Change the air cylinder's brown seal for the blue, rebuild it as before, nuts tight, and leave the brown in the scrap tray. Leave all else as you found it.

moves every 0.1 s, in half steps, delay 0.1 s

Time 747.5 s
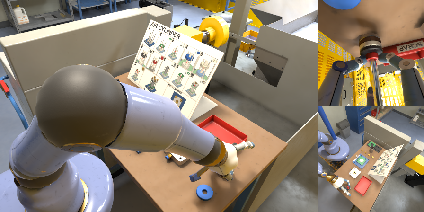C539 R559647358549576543492455589066t500483648i521512646m429541647e481543296

Rt500505498i503502501
Rt500508496i509504502
Rt500511495i512506503
Rt500511495i513505503
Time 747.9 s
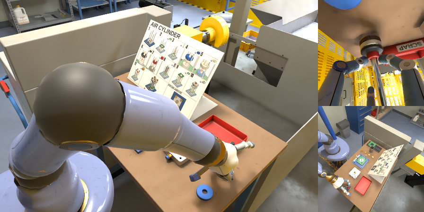C539 R559647358549576543492455589066t500489645i525515647m429541647e481543297

Ri505501501
Rt500500501i496497499
Rt500493504i492496498
Rt500485506
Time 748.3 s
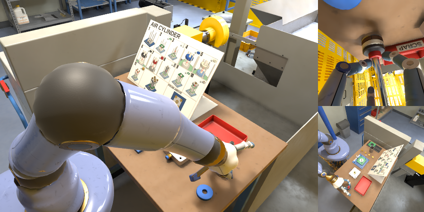C539 R559647358549576543492455589066t500491645i528515648m429541647e481543297

Rt500491504i491496498
Rt500497501i488495497
R500498498t500492498i499500499m504498500
R500494498m509495500
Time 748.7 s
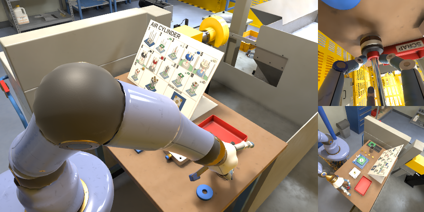C539 R559647358549576543492455589067t500481648i520514646m430540647e481543297

R500492498m510494500
R500490500m509495499
R500488500m509495500
R502486502m510495500
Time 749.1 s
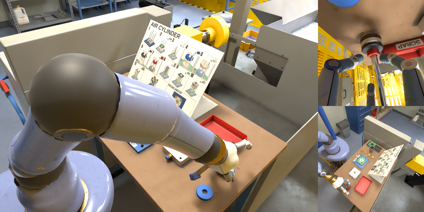C539 R559645358550576543492455589064t500474647i524515646m443533647e479541299

R502488504498498504500m510494500
R502486502491496507500m510494500
R502480504485494512500m510494500
R502476504480492518500m510494500
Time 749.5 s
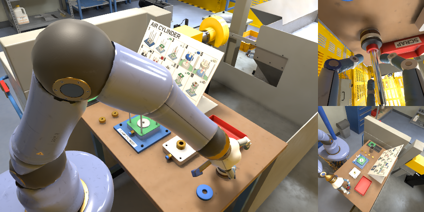C539 R559642359544580540492459591055t500474647i524515646m455526647e476534317

R500478502476490522500m510494500
R498480500471488523500m510494500
R498482504471488525500m511494500
R499482506471490523500m511494500
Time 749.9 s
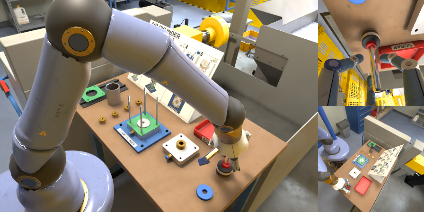C539 R558637359526593527489475596046t500474647i524515646m467519647e476534331

R501484506474490521500m511494500
R497486506476490522500t500505498i494496498m505497498
R497488506478492520500t500500499i499499500m501499500
R497490506480492518500t500501500m502499500
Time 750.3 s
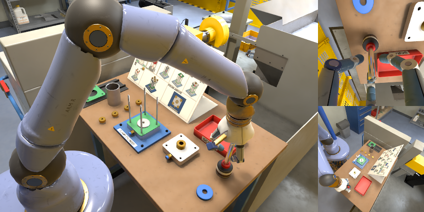C539 R557634359510599511485491598035t500477646i522513645m476514646e480536337

R497492506482494514500t500505499i494496498m509495498
R500492504485494510500t500512496i486492494m517490493
R500494504491496509500t500498500i500500501m501500500
R500498502495498506500t500493502i506503503m494503503
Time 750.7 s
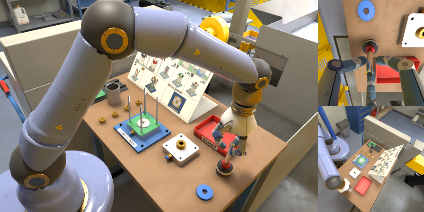C539 R557632360501600500481500598017t500483644i514508643m486508643e483539341

Rt500491503m491505504
hold
hold
hold
hold
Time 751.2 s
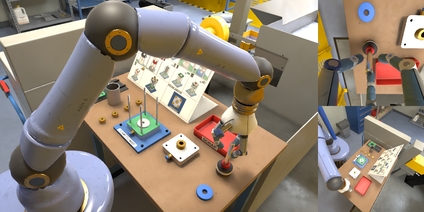C539 R557632360500600500481500598036t500474647i522513647m478513647e484540341

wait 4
R502500498
R504500498
R504500500
R502500500
hold
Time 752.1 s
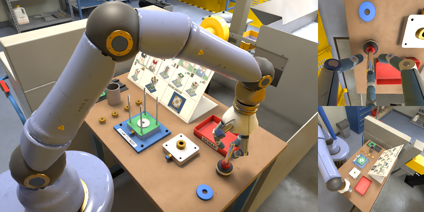C539 R558632360500600500481500598036t500474647i522513647m478513647e484540341

hold
Rt500506500i495497500m505497500
Rt500511500i490494500m510494500
Rt500512500i489494500m511494500
R500500500t500503499i496498498m504498498
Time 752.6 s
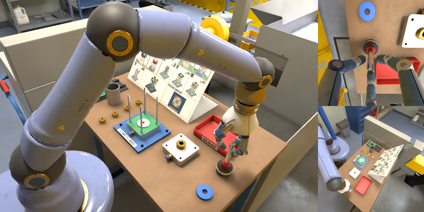C539 R558632360500600500481500598018t500484647i515508647m485508647e484540341

Rt500508497i490494495m510494495
Rt500512494i485492491m514492491
Rt500513494i485491492m514492492
Rt500509495i489493494m509495495
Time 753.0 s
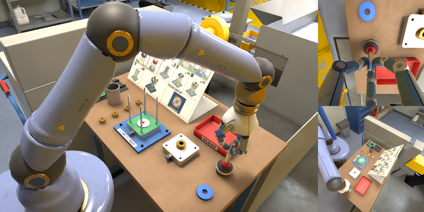C539 R558632360500600500481500598009t500486646i511506645m490506644e484540341

hold
Rt500509496
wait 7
R500488500
R498476500
R500466498t500510495i489492493m510494494
R502456498t500512494i487491492m512493493
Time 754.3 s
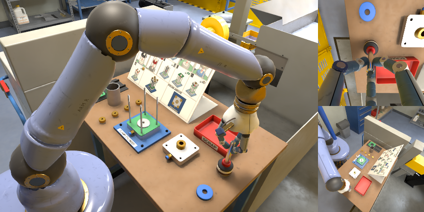C539 R557629360500600500481500598009t500486646i511506645m490506644e483539341

R500454500t500513493i485490490m513492492
R496454500t500514492m514491491
R496448502t500514493
R493442507
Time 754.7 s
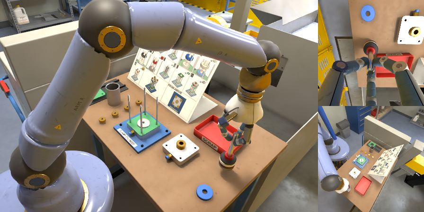C539 R557620360500600500481500598008t500487646i510506645m491506644e481537340

R484442514
R474446519
R461452522
R451458525
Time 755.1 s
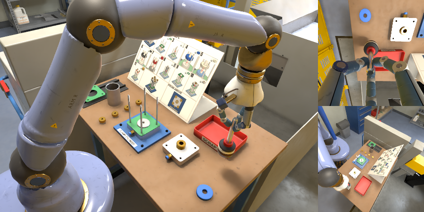C539 R553608363500600500481500598008t500487646i510506645m491506644e475534340

R445460528
R443460528
R442462530
R442466530
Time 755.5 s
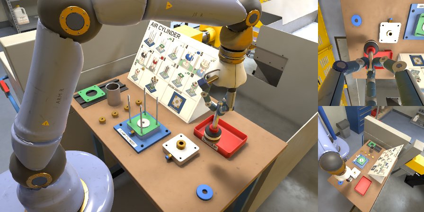C539 R541600370500600500481500598008t500487646i510506645m491506644e465530339

R444466532
R448464537
R448462537
R444462536
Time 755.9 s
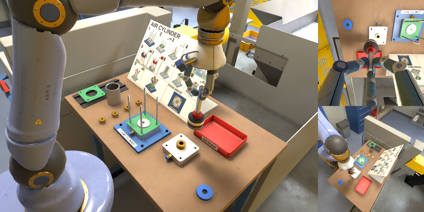C539 R529592377500600500481500598008t500487646i510506645m491506644e457528338

R440468534
R440476534i485489490
R442482536
R446486538
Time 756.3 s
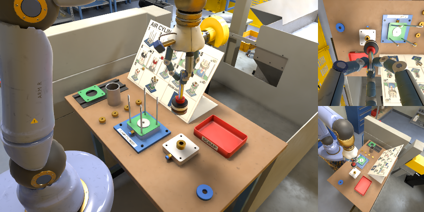C539 R516587385500600499481501598008t500487646i510506645m491506644e451526336

R446490536
R446496536
R450498535
R454498535
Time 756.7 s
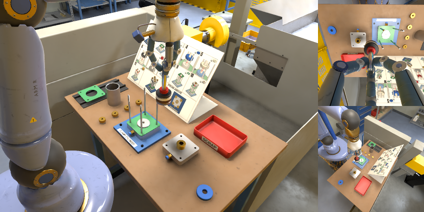C539 R504586394500600499481501598008t500487646i510506645m490506644e447526336

R458498534
R463496530
R469496525
R473496523
